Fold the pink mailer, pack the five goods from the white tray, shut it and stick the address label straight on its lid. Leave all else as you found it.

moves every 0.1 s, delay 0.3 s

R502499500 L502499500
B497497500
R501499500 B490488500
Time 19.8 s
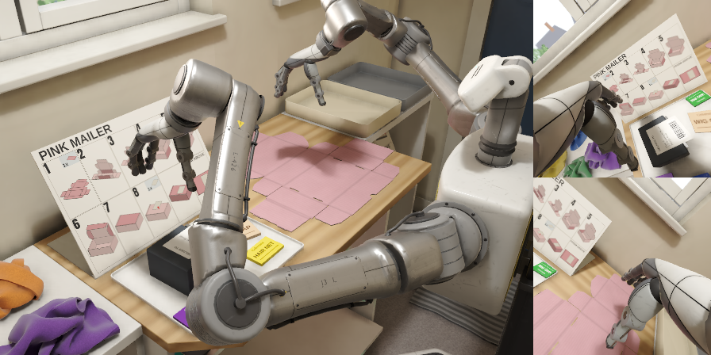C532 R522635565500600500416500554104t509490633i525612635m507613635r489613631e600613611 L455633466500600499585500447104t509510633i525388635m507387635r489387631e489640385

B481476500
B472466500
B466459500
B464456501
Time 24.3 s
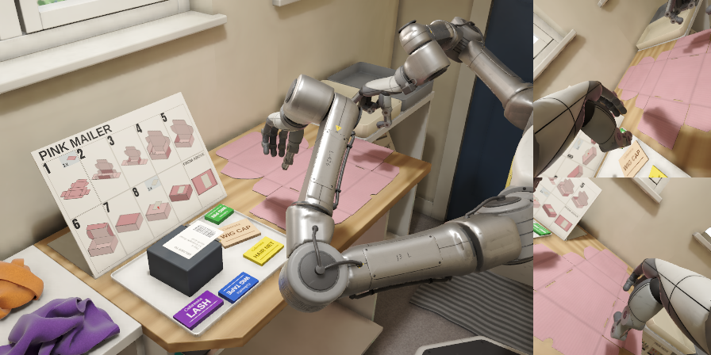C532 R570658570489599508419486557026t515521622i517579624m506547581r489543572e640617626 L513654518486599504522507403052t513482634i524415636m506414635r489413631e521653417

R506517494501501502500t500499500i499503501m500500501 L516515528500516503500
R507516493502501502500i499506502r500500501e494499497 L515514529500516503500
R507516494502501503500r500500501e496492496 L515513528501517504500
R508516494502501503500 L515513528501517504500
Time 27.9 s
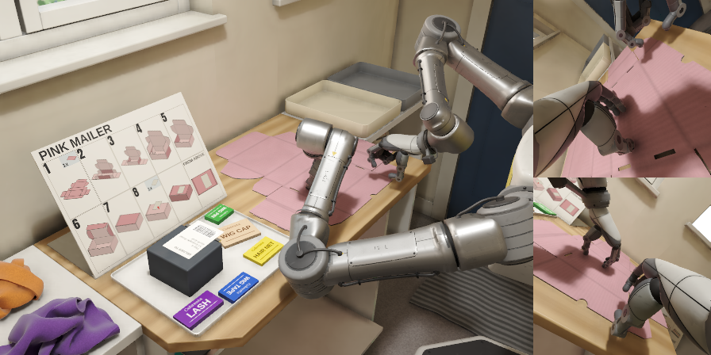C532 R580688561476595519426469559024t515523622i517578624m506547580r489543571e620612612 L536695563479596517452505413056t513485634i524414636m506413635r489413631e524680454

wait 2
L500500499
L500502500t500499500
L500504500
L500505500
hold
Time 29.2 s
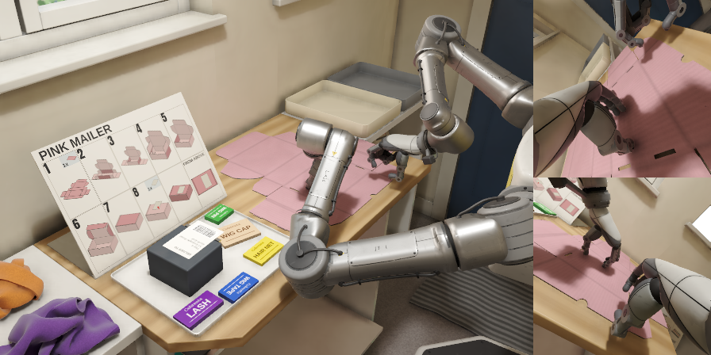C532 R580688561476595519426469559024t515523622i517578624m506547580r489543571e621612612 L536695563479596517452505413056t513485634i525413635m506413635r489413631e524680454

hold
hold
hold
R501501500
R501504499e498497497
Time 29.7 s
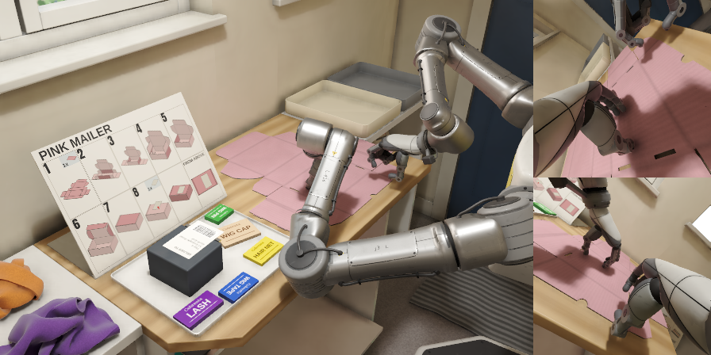C532 R580688561476595519426469559024t515523622i517578624m506547580r489543571e621612612 L536695563479596517451505413055t513485634i525414635m506413635r489413631e524681454

R501505499e496495495
R501505499e496495495
R501505500e497495495
R501506500e497496495
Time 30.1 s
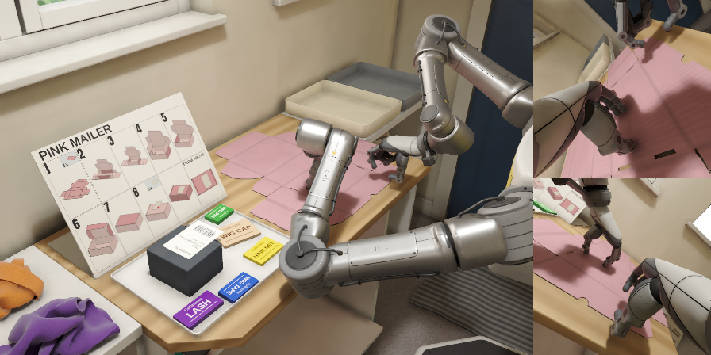C532 R580690561476595519426469559024t515523622i517578624m506547580r489543571e619611611 L536695563479596517451505413055t513485634i525413636m506413635r489413631e524681454

R500505499e496496495
R500505499e496496494
R501505500
R501505500
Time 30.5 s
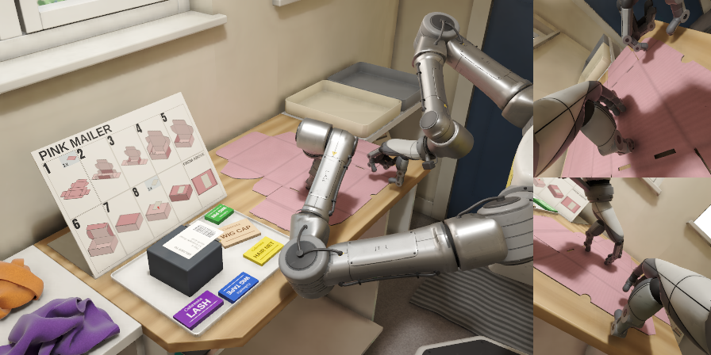C532 R580692561476595519426469559024t515523622i517578624m506547580r489543571e618609608 L536695563479596517451505413055t513485634i525414636m506413635r489413631e524681454

R501504500
R501503500
R501502500 Li500499500
R500502500
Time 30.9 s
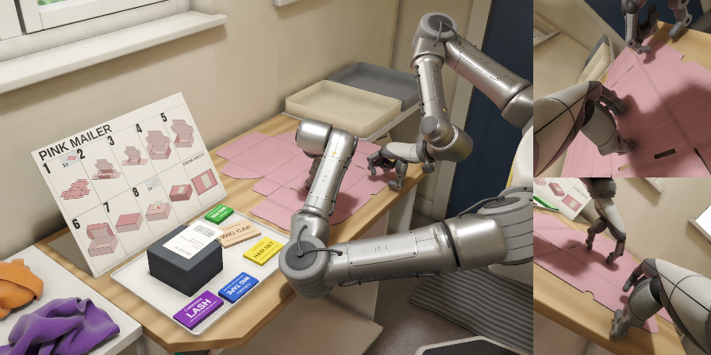C532 R581694561476595519426469559024t515523622i517578624m506547580r489543571e616609607 L536695563479596517451505413055t513485634i525414636m506413635r489413631e524681454

hold
R500502500
R501502500 Lt500500501
R501502500
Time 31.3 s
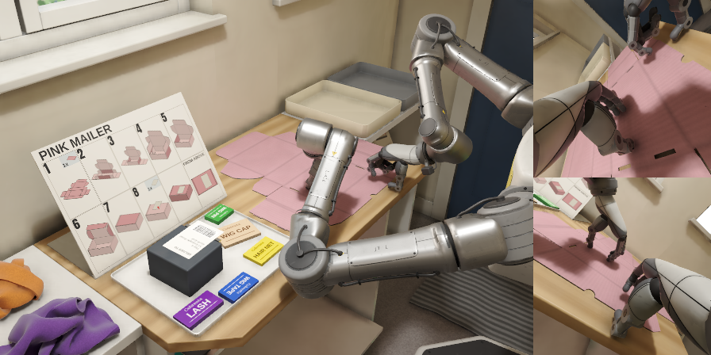C532 R581695561476595519426469559024t515523622i517578624m506547580r489543571e616610607 L536695563479596517451505413055t513485634i525413635m506413635r489413631e524681454

R501502500
hold
R501501500e499497498
R500502500e498494495
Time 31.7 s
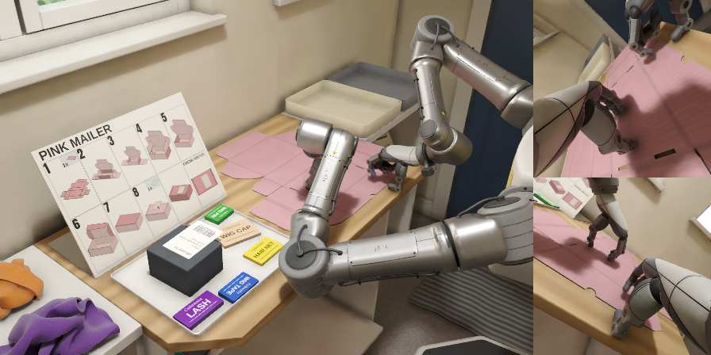C532 R581697561476595519426469559024t515523622i517578624m506547580r489543571e615611607 L536695563479596517452504413055t513485635i525413635m506413635r489413631e524680454

R500502500e498493494
R500502500e498493494 Lt500500499
R500499500e501504504
R500499500
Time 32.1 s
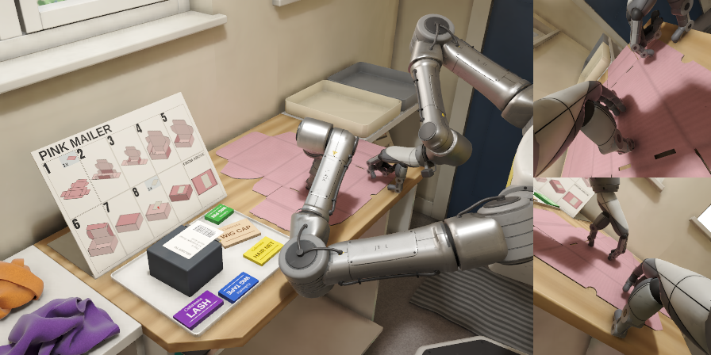C532 R581697561476595519426469559023t515523622i517578624m506547580r489543571e614609605 L536695563479596517452504413055t513485635i525413635m506413635r489413631e524680454

hold
hold
hold
Lt500500501
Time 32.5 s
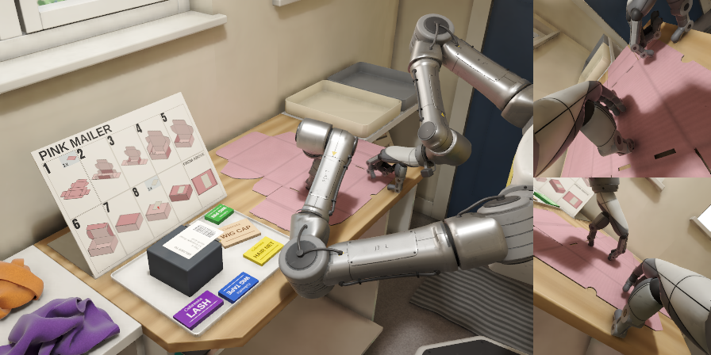C532 R581697561476595519426469559023t515523622i517578624m506547580r489543571e614610606 L536695563479596517451505413056t513485633i525413635m506413635r489413631e524680454

hold
R500501500498500499500
R500501501497500497500
R500501501496500496500 Li499500500
R499501501494500495500
R499501501493500495500t500499501
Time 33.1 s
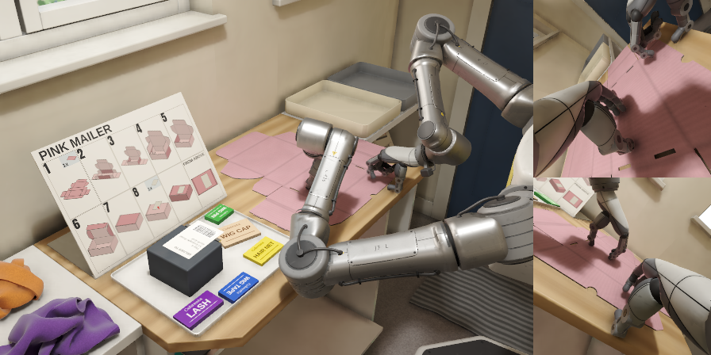C532 R581697561478596517425472560023t515523622i517578624m506547580r489543571e616609607 L536695563479596517451505413055t513485634i525413635m506413635r489413631e524680454

R499501501494499495500
R499501501495499495500 Li501500500
R499501501495500496500
R500501501496500498500
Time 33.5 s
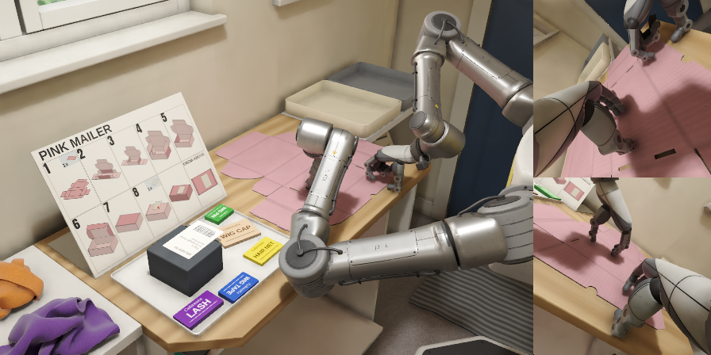C532 R580698561486599508423484562023t515523622i517578624m506547580r489543571e622609612 L536695563479596517451504413056t513485634i524413635m506413635r489413631e524680454

R500500500498500499500t500499500
hold
hold
R500501500
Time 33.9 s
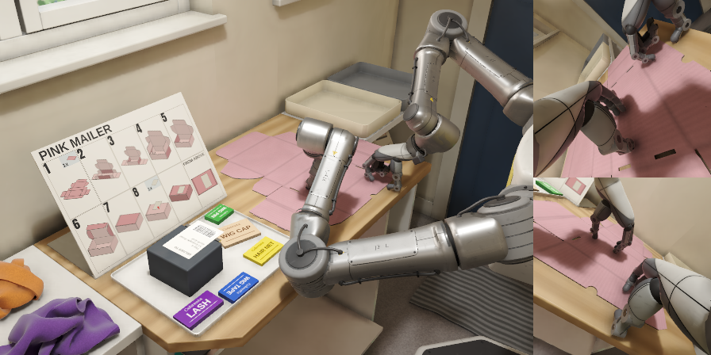C532 R580699561489599503422490562023t515523622i517578624m506547580r489543571e626609615 L536695563479596517452504413056t513485634i524413635m506413635r489413631e524680454

hold
R501501500t500501500
Li501500500
hold
Lt500500499
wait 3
R499500501t500500501
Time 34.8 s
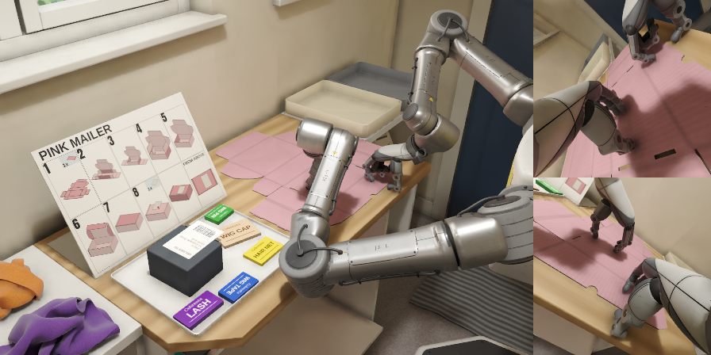C532 R580699561490599503422490562023t515523622i517578624m506547580r489543571e626609615 L536695563479596517452505413056t513485634i525413635m506413635r489413631e524680454

Lt500499501
R499501501
R499501501
R499501501 Li500501500
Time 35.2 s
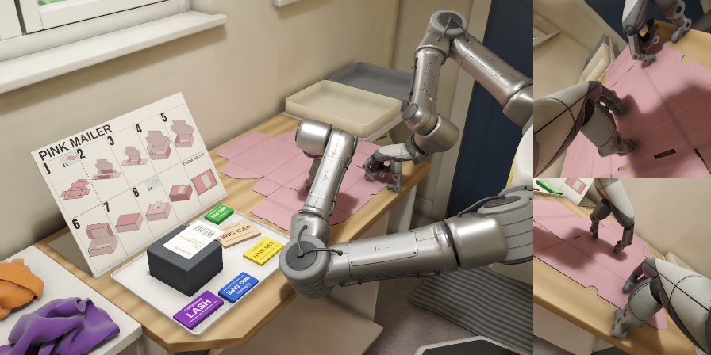C532 R580699561490599503422490562024t515523622i517578624m506547580r489543571e626609615 L536695563479596517452505413056t513485633i525413635m506413635r489413631e524681454

R499501501
R499501501
R499501502
R499501502
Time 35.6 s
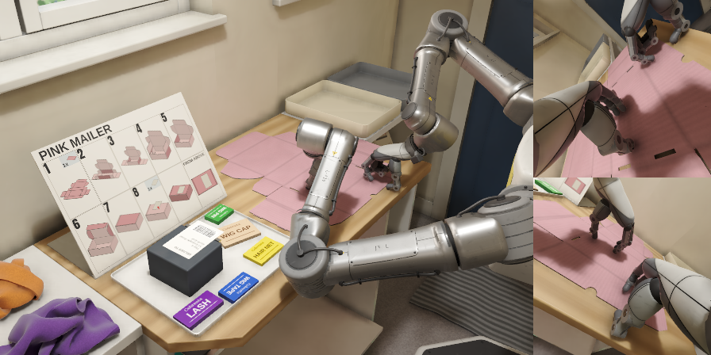C532 R580699561490599503422490562024t515522622i517578624m506547580r489543571e626609615 L536695563479596517452505413056t513485634i525413635m506413635r489413631e524680454

R499501501
R499501501
R499501501
R499501502 Li500501501
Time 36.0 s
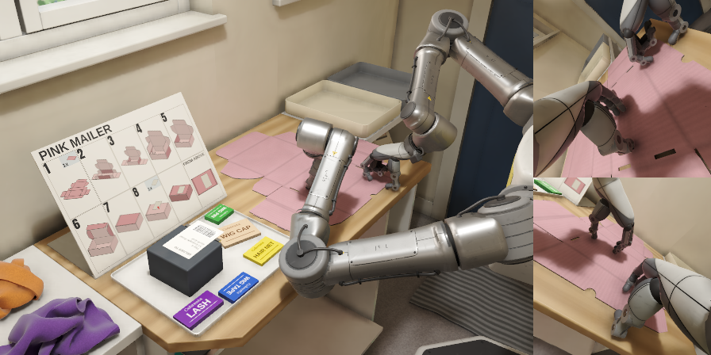C532 R579699562490599503422490562024t515522622i517578624m506547580r489543571e626609616 L536695563479596517452505413056t513485634i525413635m506413635r489413631e524680454

R499501502
R499500502
hold
R499500501t500501500
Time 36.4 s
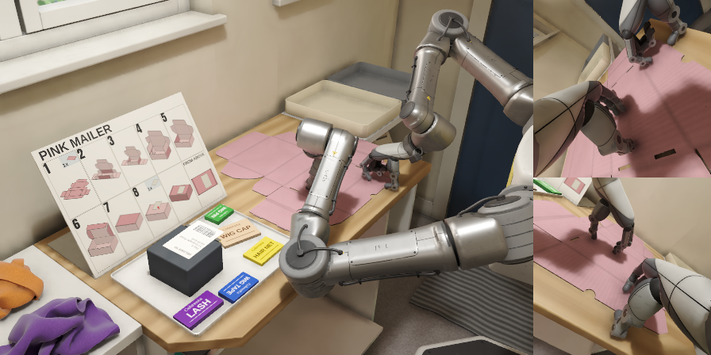C532 R578699562490599503422490562024t515522622i517578624m506547580r489543571e627609616 L536695563479596517451505413056t513485634i525414636m506413635r489413631e524680454

R499500501
R499500501t500502500 Li501500500
R499501502
R498501502t501504500 Li500500499
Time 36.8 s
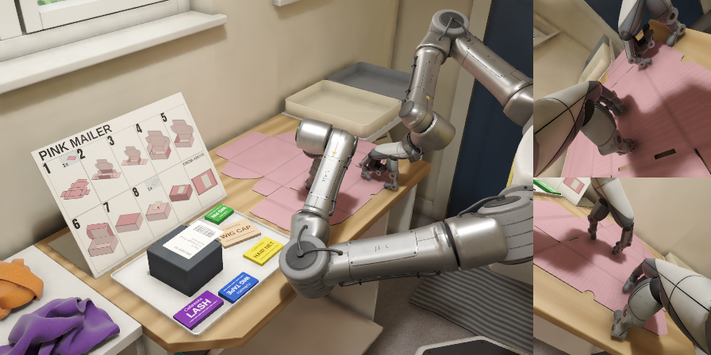C532 R578698563490599503422490562025t515521622i517578624m506547580r489543571e627609616 L536695563479596517451505413056t513485634i525414636m506413635r489413631e524681454

hold
hold
R500500500t501506500
hold
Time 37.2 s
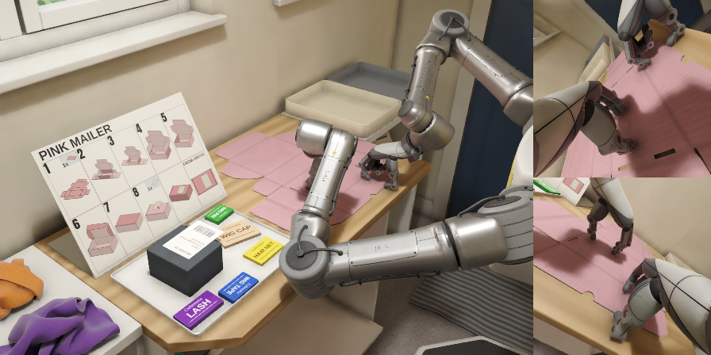C532 R578698563490599503422490562026t515520622i517578624m506547580r489543571e627609616 L536695563479596517452505413055t513485634i525413635m506413635r489413631e524680454

Rt501506499
Rt501506499
Rt501507499
hold
Rt501507499 Li501500501
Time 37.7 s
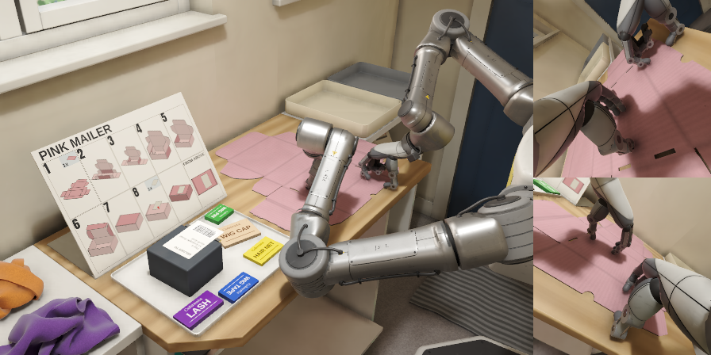C532 R578698563490599503422490562025t515521623i517578624m506547580r489543571e627609616 L536695563479596517451504413055t513485634i525414635m506413635r489413631e524680454

R500500500500500500500
R499500500499500499500
R499499501498500497500
R498498501497500496500
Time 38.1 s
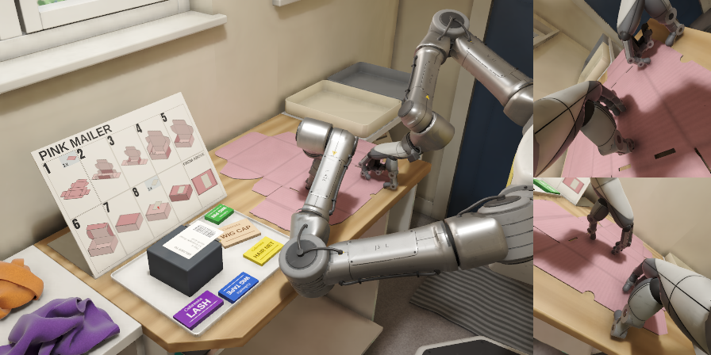C532 R578698563490599503422490562024t515522622i517578624m506547580r489543571e627609616 L536695563479596517451505413055t513485634i525414636m506413635r489413631e524680454

R498497501496500496500t501506498
R498496501495500495500 Li500499500
R498496502495500494500
R497495502494500493500
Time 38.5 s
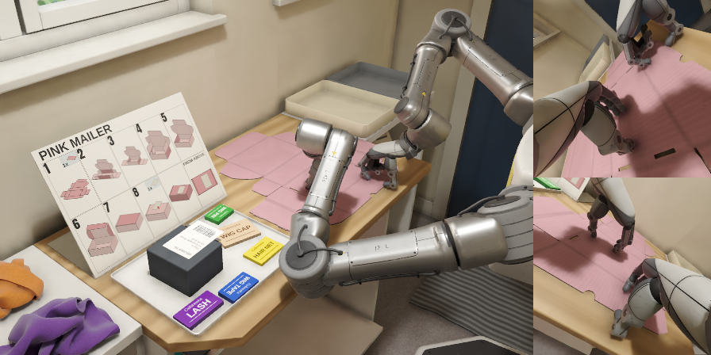C532 R578698563495600499422497563023t515523622i517578624m506547580r489543571e630609618 L536695563479596517451505413055t513485634i525414636m506413635r489413631e524680454

R498495501494500493500t500498501
R498496501494500493500t499495501
R498496501494500493500 L501505499
R498496501494500494500
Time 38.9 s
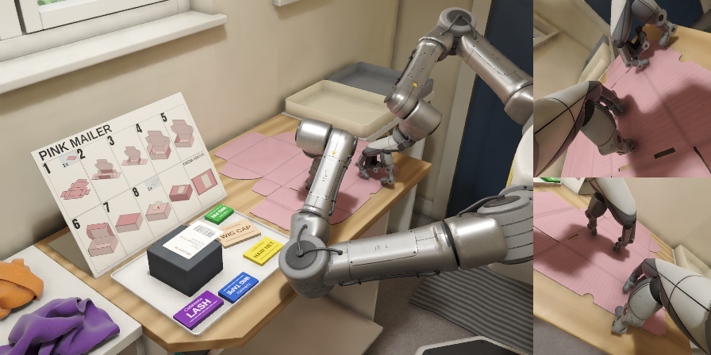C532 R577697564505599491422510562019t516528621i517578624m506547580r489543571e634609620 L536695563479596517451505413055t513485634i525414636m506413635r489413631e524680454

R499497501496500495500
R499498501497500497500
R499499500498500498500 Li501499500
R500499500
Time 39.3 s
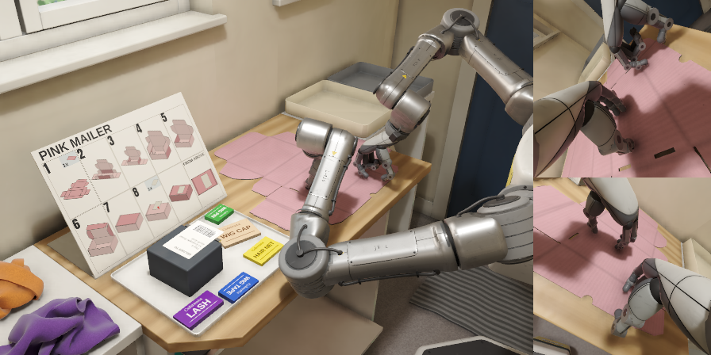C532 R577695564515598484424522561023t515523622i517578624m506547580r489543571e637610622 L536695563479596517451505413055t513485634i525414636m506413635r489413631e524680454

hold
hold
hold
L501506499
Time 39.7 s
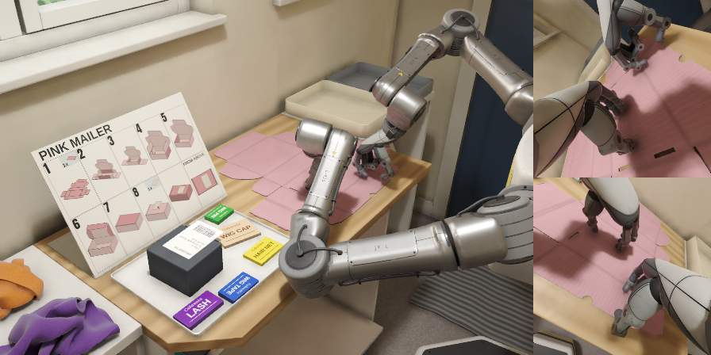C532 R576695564517597482424524561023t515523622i517578624m506547580r489543571e637610622 L536695563479596517451505413055t513485634i525413635m506413635r489413631e524680454

L501508499
L501509499
L501510499i501499500
L501511500
Lt500499501
L501511499i501499500
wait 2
Lt500499500
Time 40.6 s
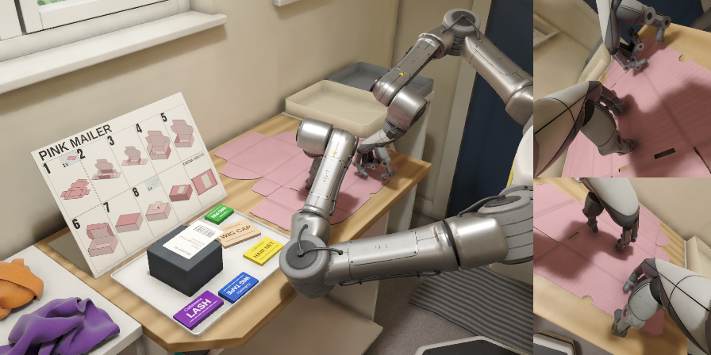C532 R577695564516597482424524561023t515523622i517578624m506547580r489543571e637610622 L536695563478596517451504413056t513485634i525414635m506413635r489413631e524680454

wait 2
R497500490504501504500
R494500481509503508500e470488479
R492499476511504510500
R490498476512504511500 Li501498501
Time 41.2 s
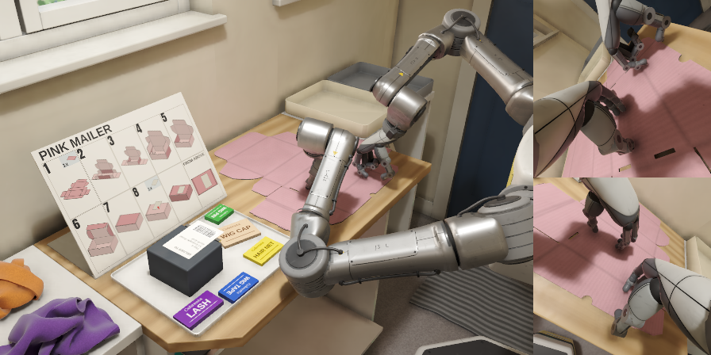C532 R576695564516597483424523561023t515523622i517578624m506547580r489543571e635609621 L536695563478596517451504413056t513485634i525414635m506413635r489413631e524680454

R490499477511503510500
R490501477509502509500
R489505478506502505500
R488507481503501502500 Lt500499500
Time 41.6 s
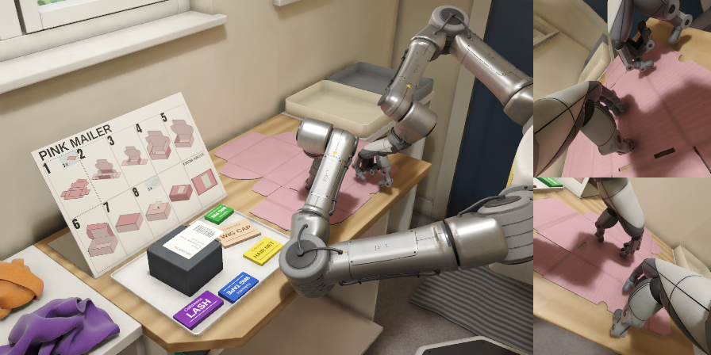C532 R572695555500600498426502567023t515523622i517578624m506547580r489543571e618605607 L536695563478596517451504413056t513485634i525413635m506413635r489413631e524680454

R492505489
R498502496
R501500500
Li502499501
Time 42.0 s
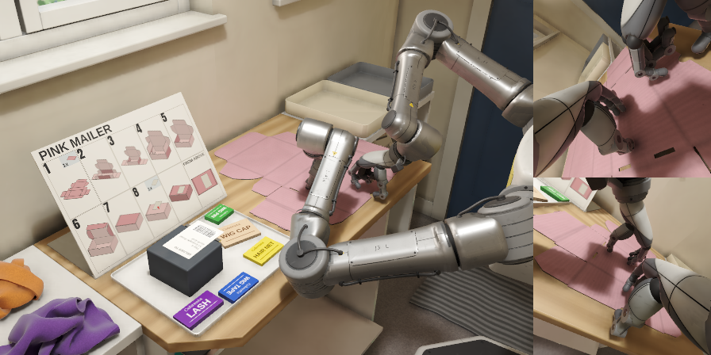C532 R567697546494600505428492569023t515523622i517578624m506547580r489543571e608606597 L536695563479596517451505413055t513485634i525413635m506413635r489413631e524680454

hold
hold
R500500501
Li502499500
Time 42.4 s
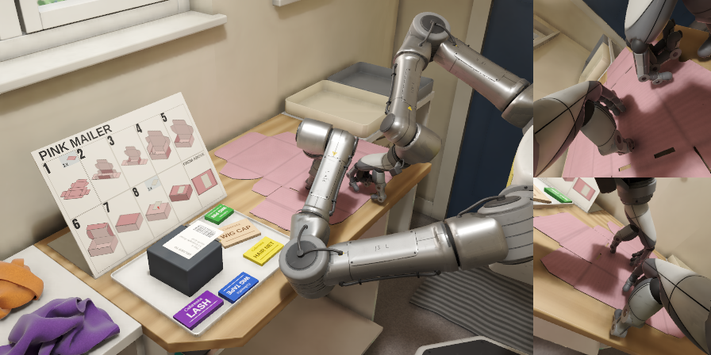C532 R567697546494600505428492569023t515523622i517578624m506547580r489543571e608606597 L536695563479596518451505413055t513485634i525413636m506413635r489413631e524681454

hold
hold
R500500501
R500501501
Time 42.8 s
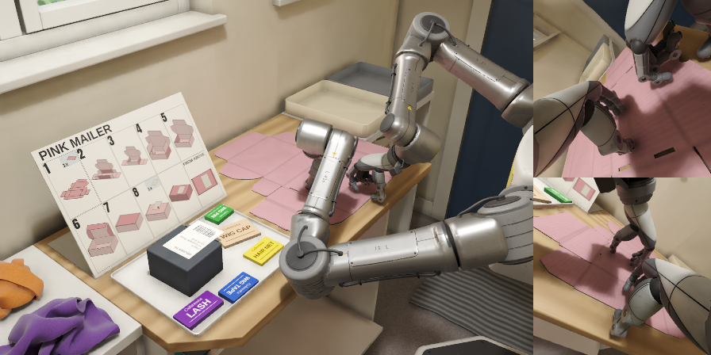C532 R567697546494600505428492569023t515523622i517578624m506547580r489543571e608606597 L536695563479596518451505413055t513485634i525413636m506413635r489413631e524681454

R501502500
R501503500 Li501500500
R501502500
R501502500
R501502500 Lt500500501
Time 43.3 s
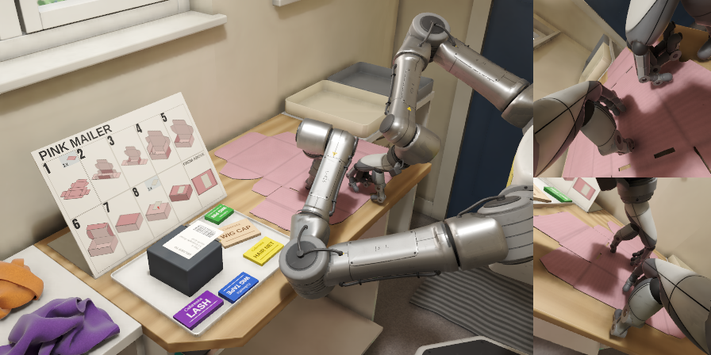C532 R567698546494600505428492568023t515523622i517578624m506547580r489543571e607607597 L536695563479596518451505413055t513485634i525413636m506413635r489413631e524681454

R501502501
R500502501
R500502500
R500500500i500501500
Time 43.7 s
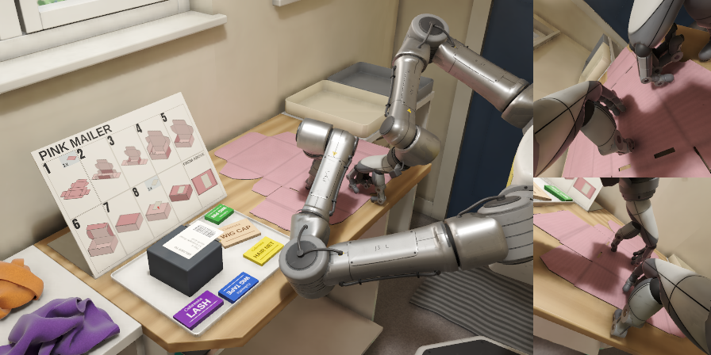C532 R567699546494600505428492568023t515523622i517578624m506547580r489543571e607607597 L536695563478596517451505413055t513485634i525413635m506413635r489413631e524680454

Rt500499501
hold
Lt500500499
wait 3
Lt500499501i501499500
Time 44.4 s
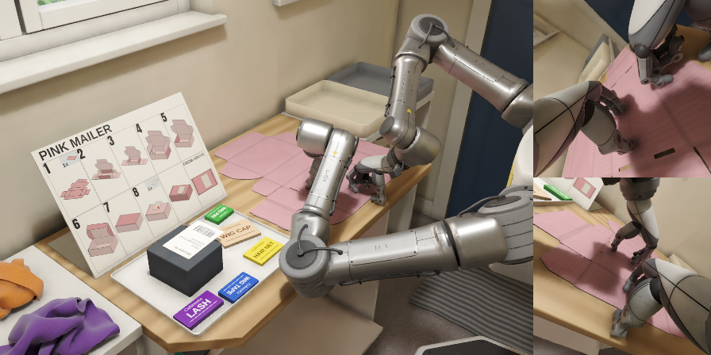C532 R567699546494600505428492569024t515523622i517579623m506547580r489543571e607607597 L536695563478596517451505413056t513485634i525414635m506413635r489413631e524681454

R499501501
R498501502
R498501502
R498501503
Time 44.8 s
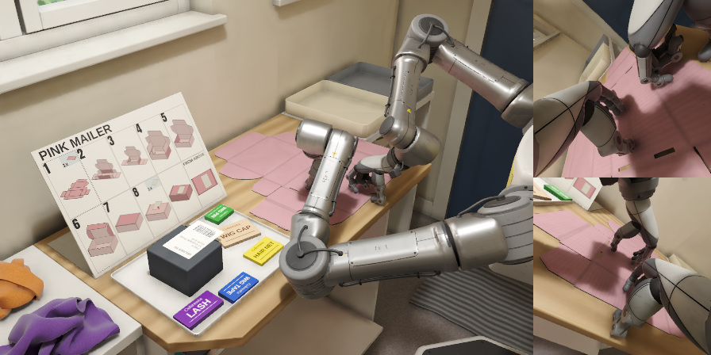C532 R567699546494600505428492568024t515523622i517579623m506547580r489543571e607607597 L536695563479596517451505413056t513485634i525413635m506413635r489413631e524681454

R498501503
R498502502
R498501502 Li501500501
R498501502t500501501
